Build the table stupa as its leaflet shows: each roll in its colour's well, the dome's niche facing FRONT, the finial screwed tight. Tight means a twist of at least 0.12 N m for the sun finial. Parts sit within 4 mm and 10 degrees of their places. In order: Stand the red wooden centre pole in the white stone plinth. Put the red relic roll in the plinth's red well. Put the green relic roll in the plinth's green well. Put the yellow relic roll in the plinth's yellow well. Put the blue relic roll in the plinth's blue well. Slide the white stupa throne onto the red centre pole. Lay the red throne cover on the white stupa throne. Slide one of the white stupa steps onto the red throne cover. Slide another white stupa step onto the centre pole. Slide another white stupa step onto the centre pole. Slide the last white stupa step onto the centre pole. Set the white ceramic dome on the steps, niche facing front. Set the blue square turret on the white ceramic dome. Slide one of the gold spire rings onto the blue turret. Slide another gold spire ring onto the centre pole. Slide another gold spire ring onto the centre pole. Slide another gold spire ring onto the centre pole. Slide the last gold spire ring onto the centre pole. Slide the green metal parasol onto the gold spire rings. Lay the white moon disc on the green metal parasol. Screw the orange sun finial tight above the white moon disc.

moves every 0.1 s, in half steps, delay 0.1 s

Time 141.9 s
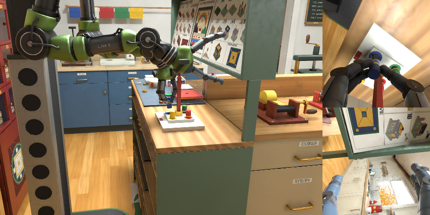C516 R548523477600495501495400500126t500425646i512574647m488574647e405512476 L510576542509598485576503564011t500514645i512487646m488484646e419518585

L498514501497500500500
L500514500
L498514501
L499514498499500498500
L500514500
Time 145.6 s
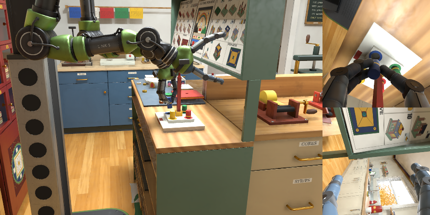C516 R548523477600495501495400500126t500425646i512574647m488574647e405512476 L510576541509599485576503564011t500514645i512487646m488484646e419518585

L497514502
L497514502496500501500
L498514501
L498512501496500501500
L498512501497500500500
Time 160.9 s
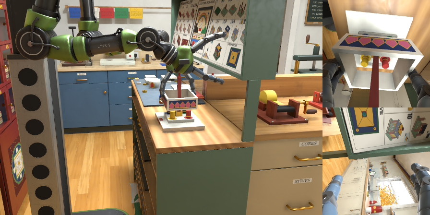C516 R548523477600495501495400500126t500425646i512574647m488574647e405512476 L519567538506595468598500518120t500568646i512431647m488432647e419518585

L498508497
L496510495498502497500
L496512495
L495512496498502497500
L496512495498500497500
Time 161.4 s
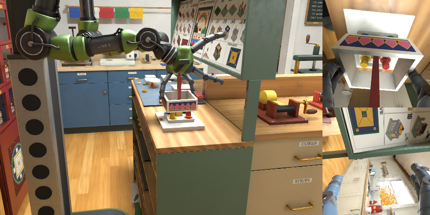C516 R548523477600495501495400500126t500425646i512574647m488574647e405512476 L519569537507594467598499517120t500568646i512431647m488432647e418518585

L495512496498500497500
L496512495498500497500
L495512496
L498512497
L496512498
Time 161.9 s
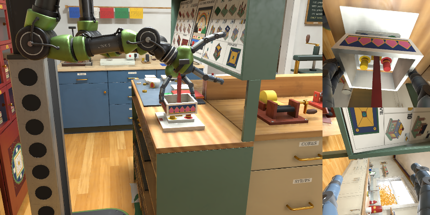C516 R548523477600495501495400500126t500425646i512574647m488574647e405512476 L519572536508594466599497517120t500568646i512431647m488432647e417518585

L497512500502500499500
L497510500
L498512497
L498512497500500497500
L496512498
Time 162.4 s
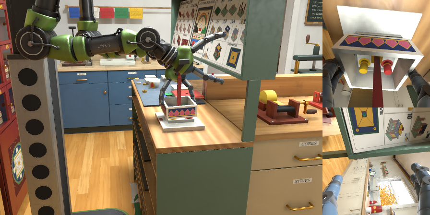C516 R548523477600495501495400500126t500425646i512574647m488574647e405512476 L519575536509594467598497517120t500568646i512431647m488432647e417518586

L497510500
L498506501500500500500
L501502504
L500500507
L502498509
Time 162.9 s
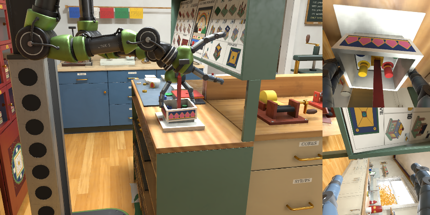C516 R548523477600495501495400500126t500425646i512574647m488574647e405512476 L519578536510594467598496517120t500568646i512431647m488432647e417518585

L502500506498500501500
L502504506495500504500
L501508504492500503500
L501510504492500503500
L500510503492500503500
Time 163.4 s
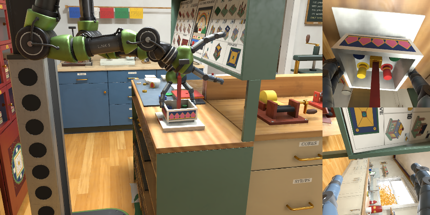C516 R548523477600495501495400500126t500425646i512574647m488574647e405512476 L520578537508594466599498517120t500568646i512431647m488432647e418518585

L500512503
L500510500
L500508500
L499506498498500501500t500475504i500522504m500521504
Lt500495502i500505502m500505502
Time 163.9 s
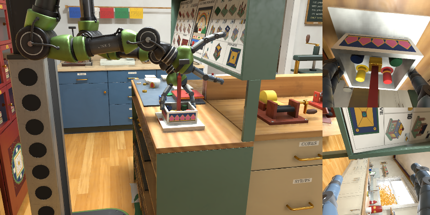C516 R548523477600495501495400500126t500425646i512574647m488574647e405512476 L520581537506592462599500517120t500568646i512431647m488432647e419518585

L497500500t500501500i500499500m500499500
Lt500502500i500498500m500498500
Lt500503500i500497500m500497500
Lt500505500i500495499m500495499
Lt500511496i500490496m500490496
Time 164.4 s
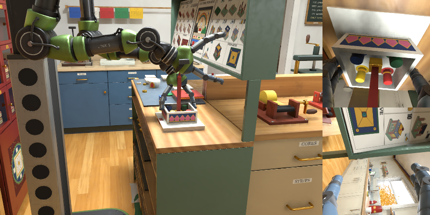C516 R548523477600495501495400500126t500425646i512574647m488574647e405512476 L520582537506592461599501517126t500572645i512428646m488428647e419518585

Lt500509496i500493496m500493496
Lm500495497
hold
Li500499500
hold
hold
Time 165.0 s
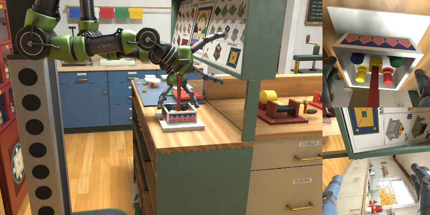C516 R548523477600495501495400500126t500425646i512574647m488574647e405512476 L520582537506592461599501517126t500582642i512419642m488420643e419518585

hold
Rt500499500i500501500m500501500
Rt500494497i500507497m500507497
Rt500484491i500516491m500516491
Rt500477484i500523485m500523485
Rt500478484i500523484m500523484
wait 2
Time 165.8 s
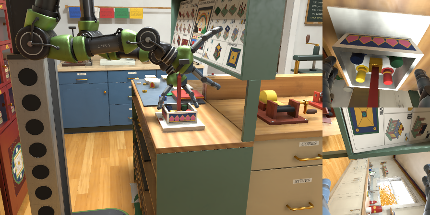C516 R548523477600495501495400500126t500404632i512595635m488595635e405512476 L520582537506592462599501517126t500582641i512419643m488420643e419518585

hold
Rt500499499
R494496505 L498496504
R476490518 L497484515
R454480535500500503500 L494472535500498500500
R430466556500502510500 L490462566501492504500
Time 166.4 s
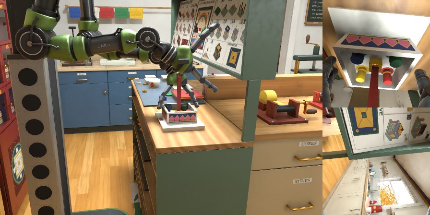C516 R547523478600495501495400500126t500398627i512602629m488602629e404511475 L520581538505592462599501517126t500582641i512419643m488420643e419518585

R413464567501506517500 L488460593502484509500t500495503i500507504m500505503
R407482563501512527500 L488466613503476513500
R414516546501516537500 L491474623502472516500t500490504i500512503m500511503
R435560520504520548500 L492484627502470519500t500487502i500515501m500513502
R455596497504522555500 L494488623500470520500
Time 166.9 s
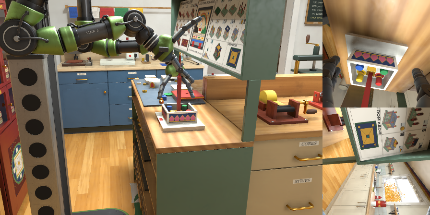C516 R533519489600507497507400500126t500398627i512602629m488602629e399507458 L518574554505593463596506526126t500578644i512424646m488423645e414518585

R471620482506522561500 L495488612501474517500t500488500i500510500m500511500
R481628475507522562500 L497488595501482512500t500496500i500504500m500504500
R478630471510522563500 L498490572t500495500i500504500m500504500
R475628471515524562500 L498494550501496502500t500498500i500502500m500501500
R471628469517524562500 L498496527t500489501i500508501m500507501
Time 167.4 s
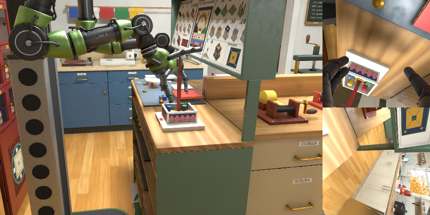C516 R524544487585549483548413490126t500398627i512602629m488602629e406511462 L518572578501593463588517543106t500563646i512440647m488439647e416518584

R470628468519524561500 L500498510t500499500i500501500m500499500
R466628468521522560500 Lt500490501i500508501m500507501
R461626469522522559500 Lt500503499i500497499m500499499
R457624467525522559500
R453624468525524559500
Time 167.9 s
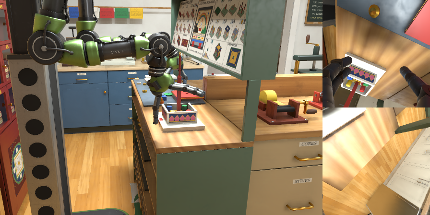C516 R517572480553583481577444469126t500398627i512602629m488602629e415515472 L518571582501593463588517544092t500554646i512447647m488444648e416518584

R448622465527524558500
R441620462527522552500 Li500499500
R430612458526518543500
R419602454520514533500
R411592453511508521500
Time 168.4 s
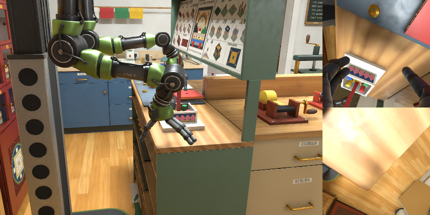C516 R506596474518598492584481450126t500398627i512602629m488602629e429518477 L518571582501593463588517544100t500559645i512442646m488442647e416518584

R404586450
R398582450501502504500
R397578451
R403568453
R414556460
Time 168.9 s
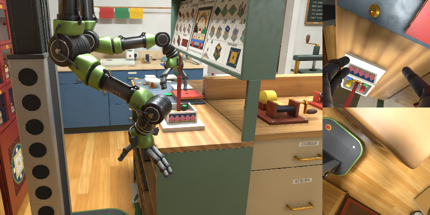C516 R485617463505600500583496444126t500398627i512602629m488602629e427517481 L518571582501593463588517544100t500559645i512442646m488442647e416518584

R430540468
R450526478
R472512486
hold
hold
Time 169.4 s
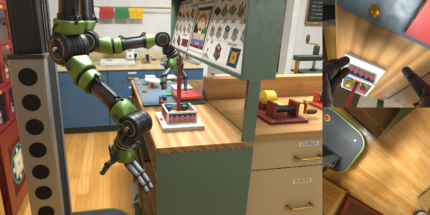C516 R472626457505600500583495444126t500398627i512602629m488602629e426517485 L518571582501593463588517544100t500559645i512442646m488442647e417518584

hold
R499500498
hold
B499505500
B498515500
B495528499
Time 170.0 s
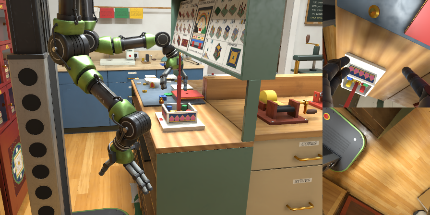C516 R471626458505600499583496445126t500398627i512602629m488602629e426517486 L518571582501593464588517544100t500559645i512442646m488442647e416518585

L495500509 B493540499
B492551499
B491558499
B490560499
B490559499
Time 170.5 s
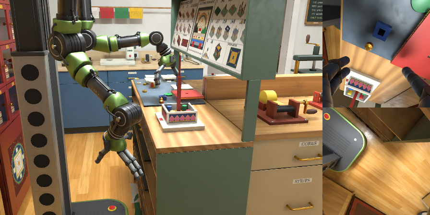C516 R461626482505600499583495444126t500398627i512602629m488602629e417517508 L509571607501593463588517544100t500559645i512442646m488442647e409518606

B491555499
B492548499
B494537499
B496525500
B498512500
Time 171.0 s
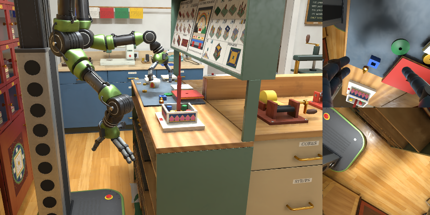C516 R452626506505600498583495444126t500398627i512602629m488602629e408517533 L500571631501593463589517543100t500559645i512442646m488442647e400518632

hold
hold
hold
hold
hold
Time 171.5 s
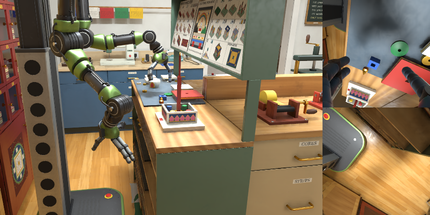C516 R452626506505600499583495444126t500398627i512602629m488602629e407517536 L501571631500593464589517543100t500559645i512442646m488442647e399518635

R509494521 L511496511
R521490537499496498500 L530494512
R532488564498480497500 L556506510
R532486584495462494500t500501500i500499500m500499500 L573524510
R522472584493446490500i500499501m500499501 L577536512
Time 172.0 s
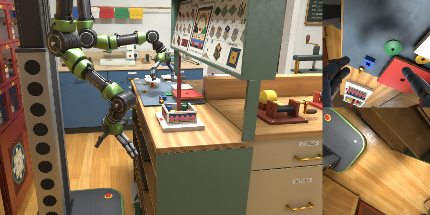C516 R456625514506600498586494449126t500398627i512602629m488602629e405517535 L506572633500593463589517543100t500559645i512442646m488442647e403518636

R509456571491436489500t500502501i500497502m500497502 L571540516500500500500
R494440548490432487500 L554534514
R484432528490430487500t500501501i500495503m500495503 L539524511
R479428511490430490500t500504503i500498502m500498502 L521512504
R482426503490430490500t500503502i500497502m500497502
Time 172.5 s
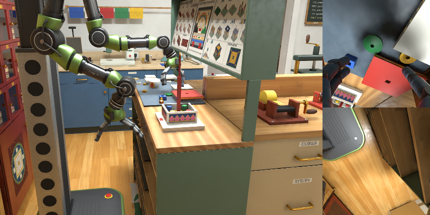C516 R457614526515599495599485493126t500402631i512597632m488597632e393514527 L519579636500593463589517543100t500559645i512442646m488442647e418517637

R495424506490432493500t500504503i500497502m500497502 L503500500
R507426512490432493500t500510506i500492505m500492505
R521430521487432493500t500502502i500496502m500496502 L500500500
R531436527487430493500t500503502
R539440531487430493500t500512506i500489505m500489505
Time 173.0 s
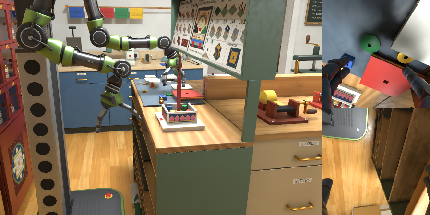C516 R458599528522597496588481543126t500410636i512591636m488591636e384510517 L520579636500593463589517543100t500559645i512442646m488442647e419517638

R543444533488432494500t500502501i500498501m500498501
R544448537487432493500t500504502i500496502m500496502
R546450540485432494500t500497499i500501501m500501501
R547452542485432494500t500501501i500499501m500499501
R550452545482432493500t500510505i500493504m500493504
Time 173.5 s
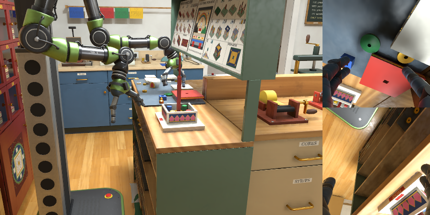C516 R468588536528596500555484582126t500414638i512587638m488587638e389511508 L520580636500593463589517543100t500559645i512442646m488442647e419517638

R553454545482432493500t500502502i500497502m500497502
R555458546481432492500t500497498i500501500m500501500
R558460543481434492500i500503499m500503499
R563458545481436492500i500502499m500502499
R574454557481444492500t500498499
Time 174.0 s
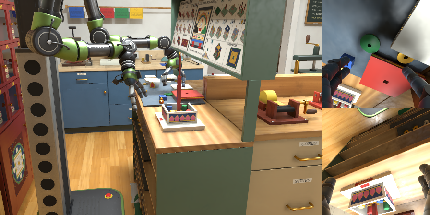C516 R480579545532595502509495600126t500414639i512586640m488586640e397513507 L520580636500593463589517543100t500559645i512442646m488442647e419517638

R586450565485454494500
R599450573491472495500
R607454574
R614464576499496498500
R617474574
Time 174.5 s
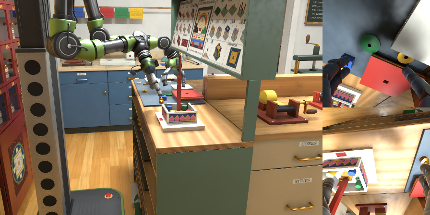C516 R497570557534594502484504599126t500413638i512586639m488586639e410517517 L520580636500593463589517543100t500559645i512442646m488442647e419517638

R622490570
R626508565
R625528558
R622544550
R607554541
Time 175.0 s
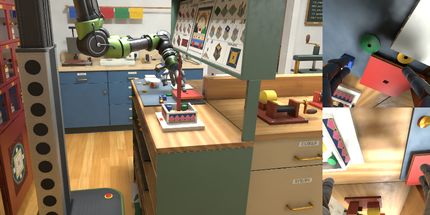C516 R526570573534594502483504598126t500413638i512586639m488586639e433517535 L520580636500593463589517543100t500559645i512442646m488442647e419517638

R590558532
R566552520
R544540512
R522524503
R510510500
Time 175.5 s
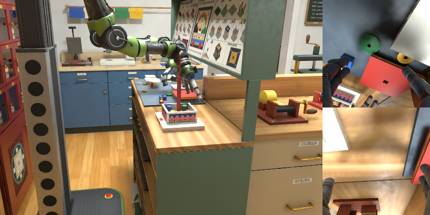C516 R543581578534594502483504598126t500413638i512586639m488586639e450512546 L520580636500593463589517543100t500559645i512442646m488442647e419517638

hold
hold
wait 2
L499498498
L499498496
hold
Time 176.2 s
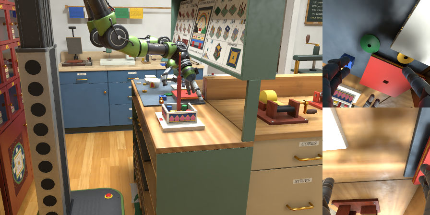C516 R544582578534594502483504598126t500413638i512586639m488586639e451511547 L520580636500593463589517543100t500559645i512442646m488442647e419517638

hold
hold
hold
R496512495 L494512499
R494526492 L492526499
R494536492 L492536499
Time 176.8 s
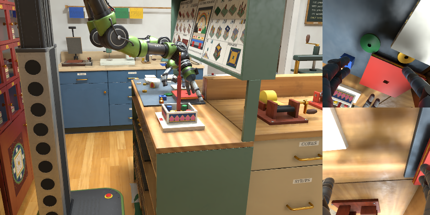C516 R544583578534594502483504598126t500413638i512586639m488586639e451511547 L520580635500593463589517543100t500559645i512442646m488442647e419517637

R495536494 L496534498
R497528500 L499526498
R497518502 L499518496
R496508508 L500508493
R495502509 L501502489
